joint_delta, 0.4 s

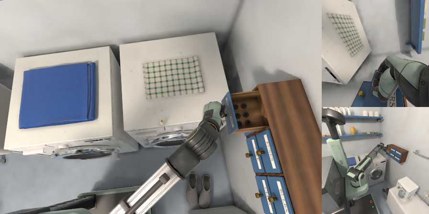R joints -36 101 133 138 14 -50 -72, 700 500 296, 64 0 -77, 0 100 0, 0, tips 18 36 105, 19 55 107, 6 44 73, -10 40 64. Torso joints 674. Camera 495 321 1034, -2 32 -95, 99 -11 -6

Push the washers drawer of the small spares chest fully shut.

R526492522522523502463501t500501501i500502501m500499502r500500501
